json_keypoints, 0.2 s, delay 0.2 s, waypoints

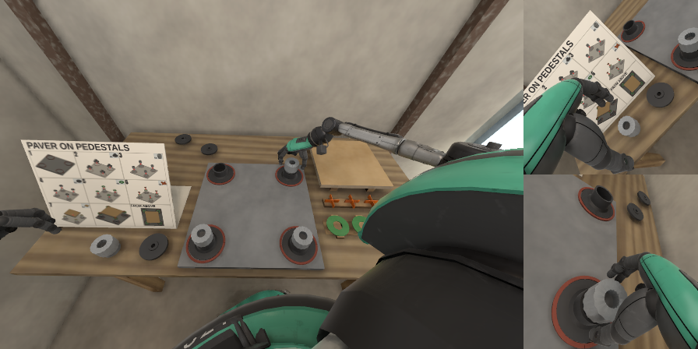R 490 -405 77, 0 0 -100, 75 66 0, 76, tips 15 1 125, 24 92 126, 6 92 125, -10 40 66, -21 39 60. L 400 298 232, 0 0 -100, -71 70 0, 84, tips 15 2 124, 23 -96 126, 6 -96 125, -10 -40 66, -21 -39 59. Base. Head -28 45. Camera 98 -38 585, 58 -33 -74, -47 -88 3
{"right": {"points": [490.4, -404.9, 196.8, 454.3, -436.7, 76.8, 526.3, -372.7, 76.8], "thumb": [14.9, 1.2, 124.5], "index": [23.7, 92.5, 125.7], "middle": [6.4, 92.5, 125.5], "ring": [-10.2, 40.5, 65.8], "little": [-21.4, 38.8, 59.7]}, "left": {"points": [400.2, 298.3, 351.8, 363.5, 334.2, 231.6, 437.3, 261.6, 232.0], "thumb": [15.3, 2.4, 124.5], "index": [23.4, -96.0, 125.5], "middle": [6.0, -96.4, 125.1], "ring": [-9.8, -39.8, 66.0], "little": [-21.2, -39.0, 59.2]}, "base": [0.0, 0.0, 0.000], "head": [-0.487, 0.785]}

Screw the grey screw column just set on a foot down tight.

{"right": {"points": [490.8, -404.7, 196.9, 475.3, -449.9, 76.8, 506.3, -358.9, 77.0], "thumb": [14.8, 1.3, 124.5], "index": [23.7, 92.3, 125.7], "middle": [6.4, 93.1, 125.3], "ring": [-10.2, 40.6, 64.9], "little": [-21.6, 39.9, 58.2]}, "left": {"points": [400.4, 298.0, 351.9, 363.2, 334.3, 231.7, 438.0, 260.7, 232.1], "thumb": [15.4, 2.8, 124.4], "index": [23.3, -95.9, 125.5], "middle": [6.1, -96.6, 125.1], "ring": [-9.8, -39.8, 66.1], "little": [-21.0, -39.0, 59.3]}, "base": [-0.4, 0.3, -0.001], "head": [-0.473, 0.785]}
